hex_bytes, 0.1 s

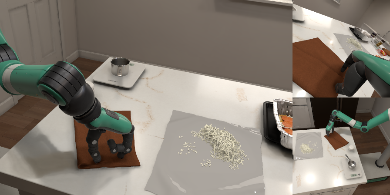R -61 520 526, -9 100 -4, 93 9 37, 27, tips 21 25 153, 22 90 154, 9 54 93. Camera 544, 4 53 85, 100 -7 0

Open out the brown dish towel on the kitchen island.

7FF8007F7800800800C4E800800800800800800800800800
